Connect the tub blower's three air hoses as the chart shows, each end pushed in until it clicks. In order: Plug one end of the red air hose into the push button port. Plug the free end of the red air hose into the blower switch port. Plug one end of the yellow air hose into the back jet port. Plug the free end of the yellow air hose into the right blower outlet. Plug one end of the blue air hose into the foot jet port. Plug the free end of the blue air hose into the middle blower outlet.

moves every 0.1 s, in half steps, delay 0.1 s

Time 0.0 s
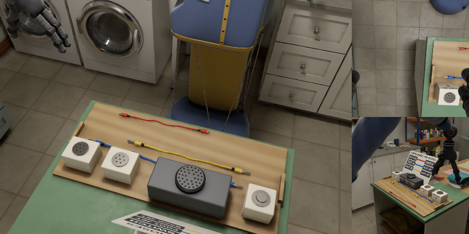C550 R389665469500600500595500468152t500408677i515590678m485590678e392558580

R503496502
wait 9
B500505500
B501518501
B501533503
B501544504
B502549504
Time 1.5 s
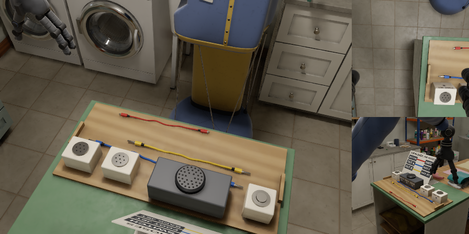C550 R396666466501600500595499469152t500408677i515590678m485590678e400558576

B502545504
R492502505 B501535503
B501520502
hold
B500502500
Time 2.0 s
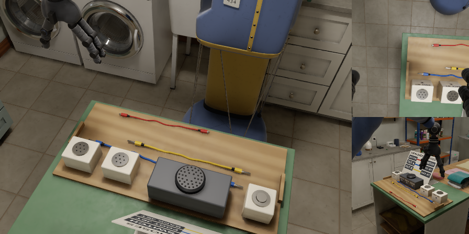C550 R419665457500600500595500470152t500408677i515590678m485590678e418558568

hold
B500502500
B500504500
B500505500
B500505501
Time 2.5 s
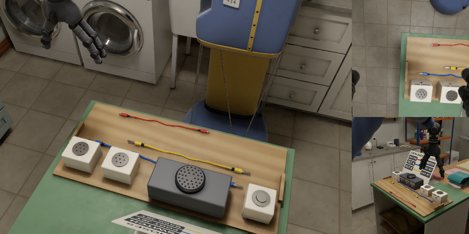C550 R419665456500600500595500470152t500408677i515590678m485590678e420558567

B500505501
B500506500
B500507500
B501508501
B501509501
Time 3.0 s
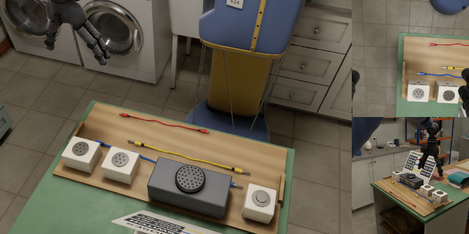C550 R422665455500600500595500470152t500408677i515590678m485590678e423558566

B500509501
B500510501
B500510501
B501510500
B501511501
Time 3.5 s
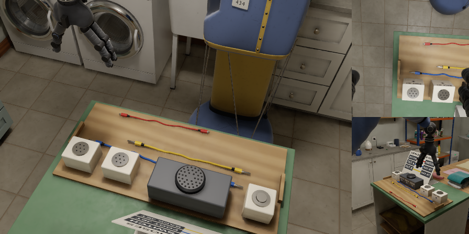C550 R428665452500600500596500471152t500408677i515590678m485590678e428558563

B500511501
B500510501
B501510501
B501511501
B500510501
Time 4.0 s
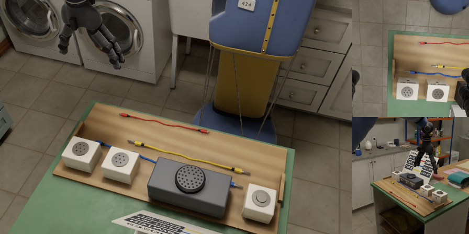C550 R434665450500600500596500471152t500408677i515590678m485590678e434558561

B500510501
B500510500
B500509500
B500508501
B501508501
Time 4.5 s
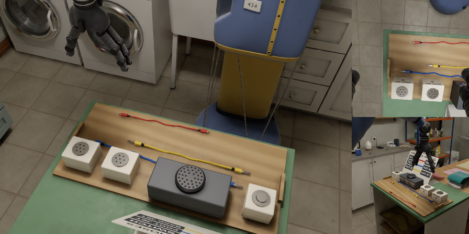C550 R440665448500600500596500471152t500408677i515590678m485590678e439558559

B501508501
B500507500
B500506500
B500505501
B500504501
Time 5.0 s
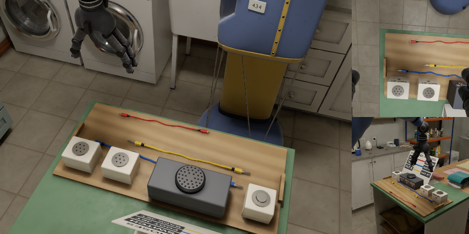C550 R444665446500600500596500471152t500408677i515590678m485590678e443558557

B500503500
B500502500
hold
B500501500
hold
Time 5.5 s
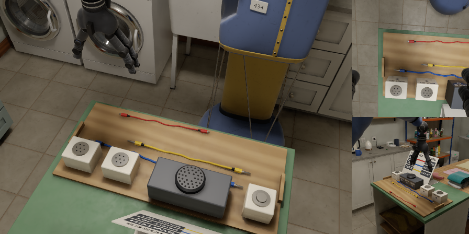C550 R445665445500600500596500471152t500408677i515590678m485590678e444558556

hold
hold
hold
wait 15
R511504502500490500500
R520512506500478500500
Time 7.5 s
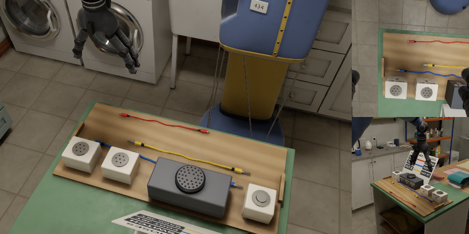C550 R445665445500600500596500471152t500408677i515590678m485590678e445558556

R530518510500468500500e474526500
R536524511500456500500e467534500
R537530509500450500500e482518495
R539528506500450500500e495506492
R542530505500448500500e488514490
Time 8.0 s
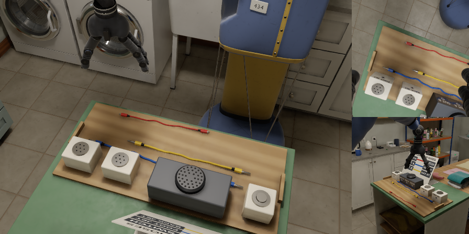C550 R453672447500600500600500506152t500408677i515590678m485590678e441561556

R539532506500448500500e469534489
R535532508498448499500e471530493
R536534511498448499500e486516496
R540530512500448500500e497508491
R543530511500448500500
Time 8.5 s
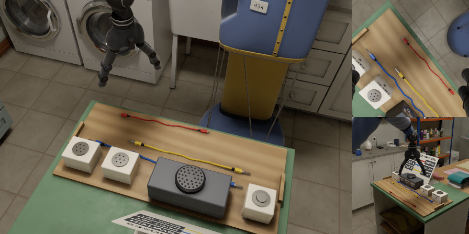C550 R463682449500600500584500554152t500408677i515590678m485590678e438565553

R544530509500448500500e487516487
R538532511501448498500e471534486
R535532508499450497500e474532485
R535526508498456499500e489516488
R529518507500466500500e496508488
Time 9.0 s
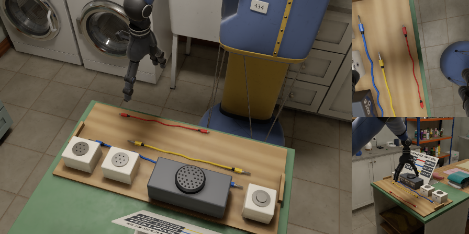C550 R473691451500600500547500588152t500408677i515590678m485590678e435569549

R522510507500476500500
R512502503500488500500
hold
R502498501
hold
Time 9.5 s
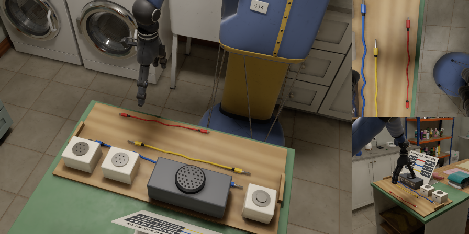C550 R478694452499600500529500596152t500408677i515590678m485590678e436569547

hold
hold
R505496503
R505494503
hold
R504496500
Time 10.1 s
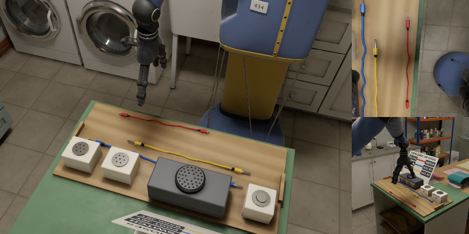C550 R478694452500600500529500596152t500408677i515590678m485590678e435569547

hold
hold
B502501500
B511503498
B523505496
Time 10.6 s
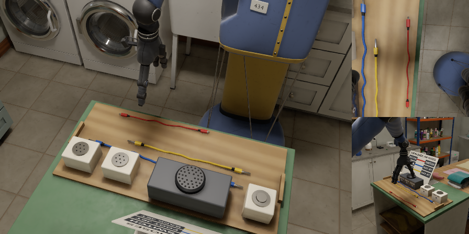C550 R478694452500600500529500596152t500408677i515590678m485590678e436569547

B533507495
B538509494
B538509494
B531508495
B520505497
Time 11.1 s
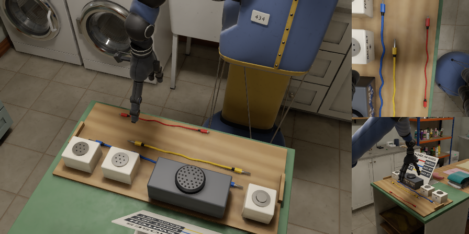C550 R474695433500600501532499595152t500408677i515590678m485590678e434569530

B508503499
B501508500
B500518499
B500528497
B500537496
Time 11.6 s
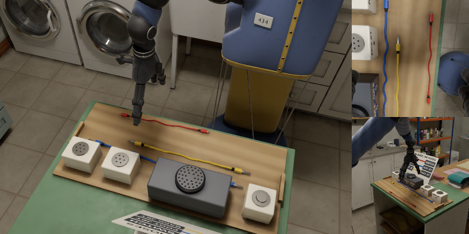C550 R478694432500600500532500595152t500408677i515590678m485590678e437569527

B500546496
B500554495
B500559494
B500563494
B500566494
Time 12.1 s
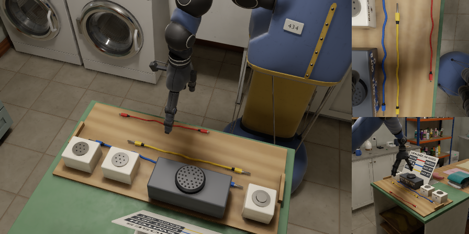C550 R503694424500600500534500594152t500408677i515590678m485590678e462569521

B500566494
B500565495
B501561495
B501556495
B500550495
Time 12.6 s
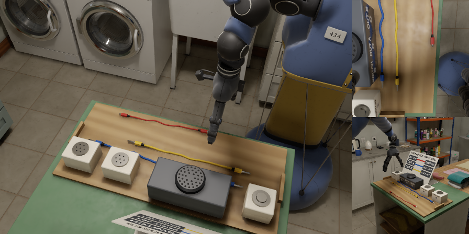C550 R537694414500600500536500593152t500408677i515590678m485590678e501569511

B500542496
B500535497
B500524498
B500513499
hold
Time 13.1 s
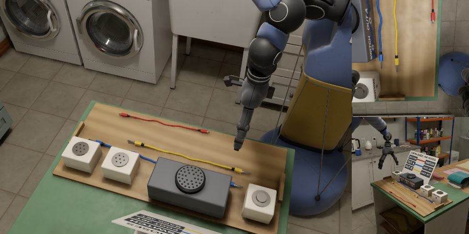C550 R551694409499600500537500593152t500408677i515590678m485590678e516569508

hold
hold
hold
hold
hold
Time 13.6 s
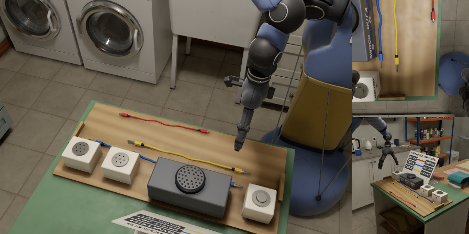C550 R551694409500600500537500593152t500408677i515590678m485590678e516569507

hold
hold
R491510513500496500500t500507500i500493500m500493500
R477526528500494500500t500512500i500488500m500488500
R461546546500490500500t500511500i500489500m500489500
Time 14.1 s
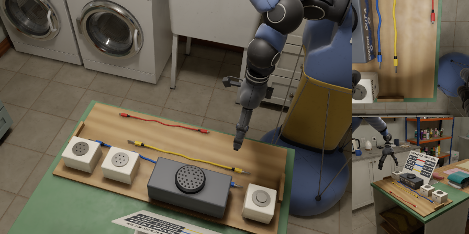C550 R548697412500600500535500594145t500415677i515583679m485583679e514571510

R449562560500486500500t500509499i500490499m500490499
R441570566499484502500t500507500i500489500m500489500
R438570570499484502500t500506500i500489500m500489500e451570566
R441566569500484500500t500506500i500488500m500488500e453574570
R446566565500484500500t500507500i500489500m500489500e461572565
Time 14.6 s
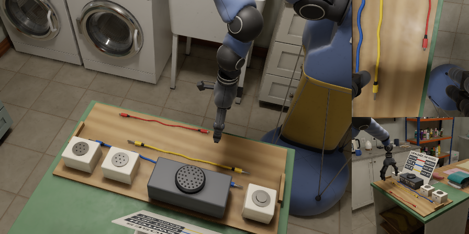C550 R533714428501600500522500598119t500427677i515567678m485567678e504584523

R450570556501486503500t500507500i500489500m500489500e467570550
R458572542501488503500t500508500i500488500m500488500
R475562524t500509500i500488500m500488500
R489542510501498503500t500509500i500488496m500488496
R499520502t500509499i500488489m500488489
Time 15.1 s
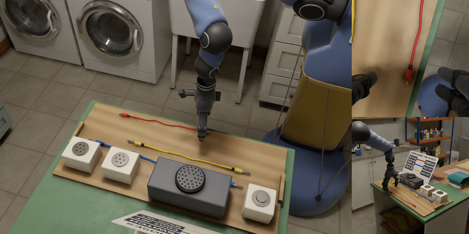C550 R522733439501600500512500599089t500439677i515550678m485550678e496601535

Rt500509500i500487483m500487483
R502496501t500509500i500489487m500489487
Rt500512492i500490492m500490492
Rt500512488i500490498m500490498
Rt500512484i500494499m500494499
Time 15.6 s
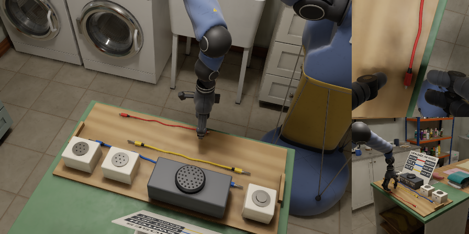C550 R522735439500600500512500599053t500455673i515530660m485530660e495602534

Rt500511489i500495500m500495500
R503496499t500509494
Rt500507498
R503498499t500506500
Rt500505500
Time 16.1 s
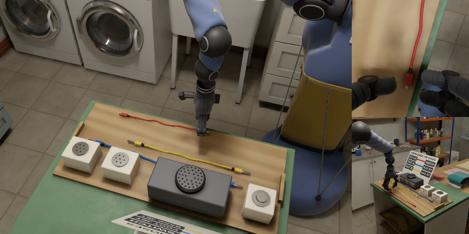C550 R522735439500600500512500599030t500471659i515524660m485524660e495602534

hold
R501502503t500501499i500499499m500499499
R500510504t500505497i500495498m500495498
R498520506t500501499i500498499m500498499
R500528504t500505498i500495498m500495498
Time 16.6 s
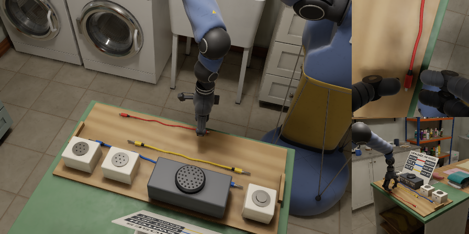C550 R521737439500600500512500599023t500476657i515522659m485522659e495602533

R501526503t500500501i500500501m500500501
R500518500t500504499i500497499m500497499
R502508501t500498502i500502502m500502502
Ri500502501m500502501
hold
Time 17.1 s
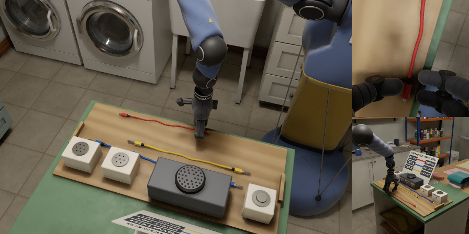C550 R520743440500600500512500599021t500477658i515521660m485521660e494605532

hold
R503498499
R503500499
R502502501
R503502502
R504502500
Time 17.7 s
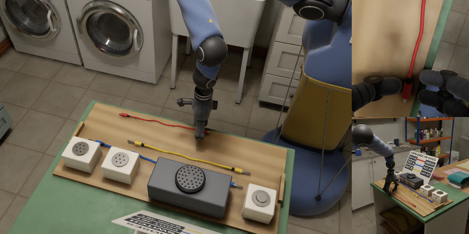C550 R520744440500600500512500599023t500476659i515522660m485522660e494605531

R503502499
R502502501
R502504501
R502504501
R502502501
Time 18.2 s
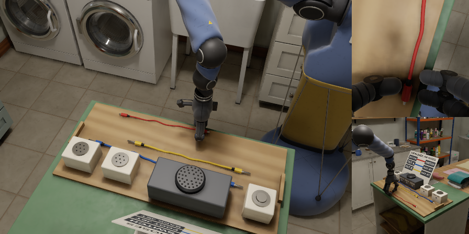C550 R521745440500600500512500599023t500476659i515522660m485522660e493606531

R503500499
R504502500
R504504500
R503496502
hold
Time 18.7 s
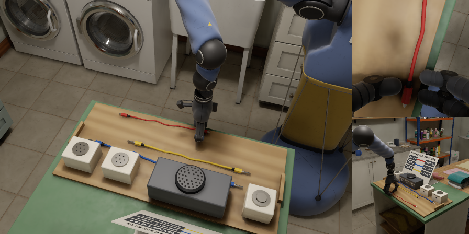C550 R520746440500600500512500599023t500477658i515522659m485522660e493606530

hold
hold
R503498499
hold
R504498500t500506500i500495500m500495500
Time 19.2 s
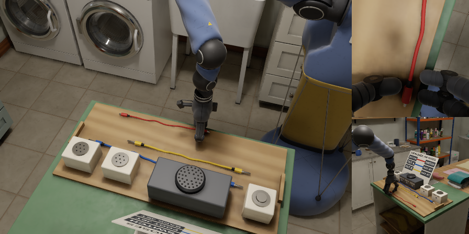C550 R521746440500600500512500599023t500476658i515522660m485522660e493606530

R509500501
R509500501m500499500
R507500500t500503500i500496500m500501499
Ri500496500
Rt500502501i500496501m500501500
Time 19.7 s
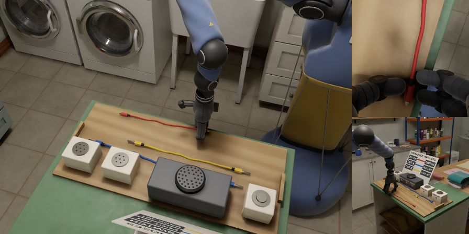C550 R522746440500600500512500599013t500483658i515517659m485520660e493606530

Rt500503501i500496501
Ri500496500
Rt500501500i500495500
Rt500498500i500495500
Ri500495500
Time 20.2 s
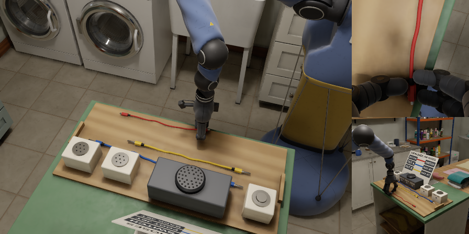C550 R522746439500600500512500599009t500485658i515512660m485521660e493606530

Rt500500499i500499500m500499500
Rt500507496i500495497m500494497
Rt500513493i500491495m500489495
Rt500515491i500488493m500487494
hold
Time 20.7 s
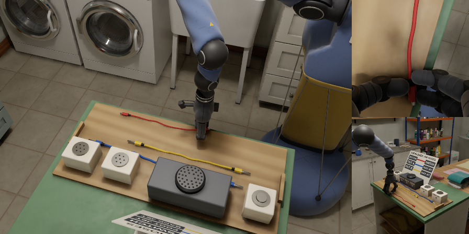C550 R522746440500600500512500599005t500487656i515510659m485519659e493606530

Ri500488494
Rt500512493
Rm500487494
Ri500487494
hold
hold
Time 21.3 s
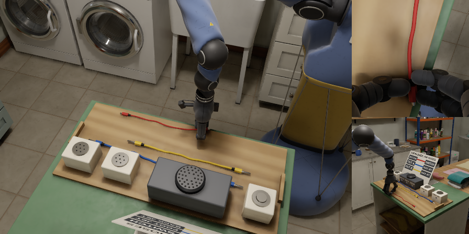C550 R522746440500600500512500599004t500488656i515510659m485519659e493606530

hold
hold
hold
hold
hold
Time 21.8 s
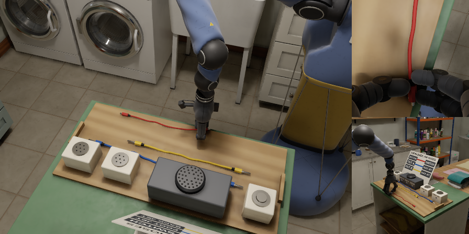C550 R522746440500600500512500599004t500488656i515510659m485518659e493606530

R502486497
R505476489
R511470464500496500500t500512493i500488493m500488495
R515472440500492500500t500509495i500490495m500491496
R515480422500490500500
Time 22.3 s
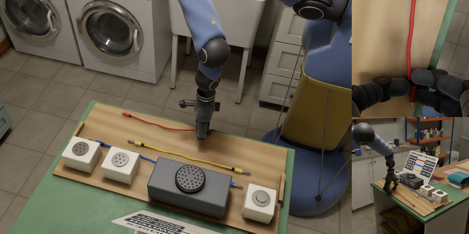C550 R523742436500600500510500599004t500488657i515510660m485518659e495602526

R516488413500488500500
R524490418500490500500t500510494m500490495
R539490428497492501500t500512494i500488494m500489495
R558492447497494501500t500513492i500487492m500488494
R574492462t500513493i500487493e515494443
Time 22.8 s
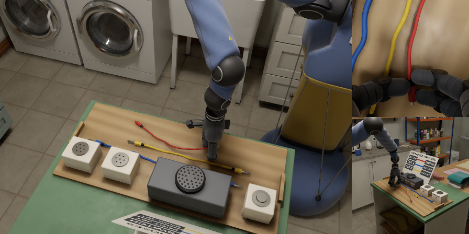C550 R529739414500600501501499600004t500488657i515510660m485518660e501593501

R584492469t500511493i500488493m500489495e514498445
R589492472t500510495i500489495m500491496e521492442
R589492472t500511493i500488493m500490495
R589492472t500513492i500487492m500488494e510510447
R588494474t500513493i500487493e502526449
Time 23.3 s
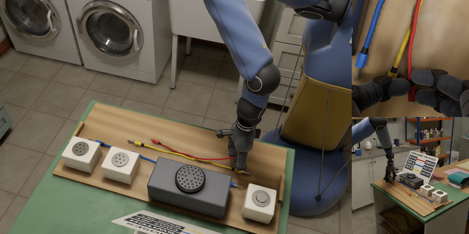C550 R551738404499600500500500600004t500488657i515510661m485518660e509588482

R582496477t500513492i500487492e513516447
R585496476i500487493e527500439
R588496474t500510494i500489494m500491496e521514438
R591498473e513532435
R588498471t500512493i500488493m500490495e521526435
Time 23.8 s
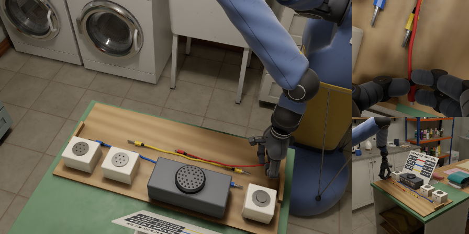C550 R575737397499600500500500600003t500488657i515510661m485517660e515591465

R575498472498510499500t500510494i500489494m500491495e522520443
R563496476498524499500e505540456
R534496484499538497500t500511494m500490495e491544477
R504498491499546497500t500513493i500487493m500489495e487528499
R487498499500550500500t500514492i500486492m500487494e482518510
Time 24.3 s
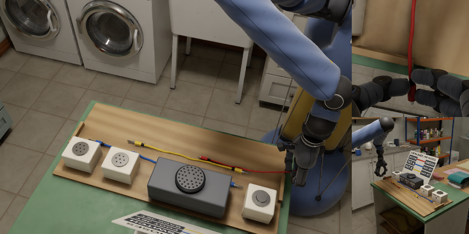C550 R593737390500600500517500599003t500488658i515510661m485517660e519598450

R482500505500552500500t500515490i500485491m500487493e481518514
R481500504500552500500e479516518
R479500503500552500500m500487493e478516519
R476498501500550500500e489504517
R474498500499550502500e491498518
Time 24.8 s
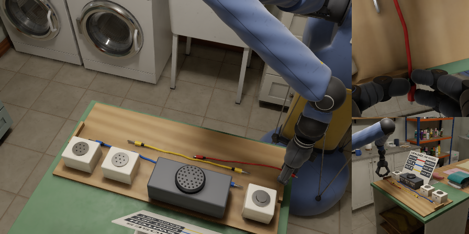C550 R587738390500600500566500575003t500488658i515510661m485516659e515601455

R473496497499550502500
R473496497500550500500
R472496496500552500500
R473496494502552501500
R474498493502550501500e482518512
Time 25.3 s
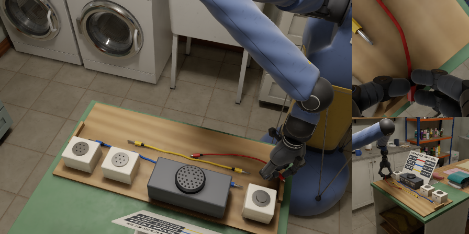C550 R579737389500600500592500539003t500488658i515510661m485516659e512602459

R472498492499550502500
R471496493499550502500
R474494495499546502500
R481494497500536500500
R488496497500526500500e487518509
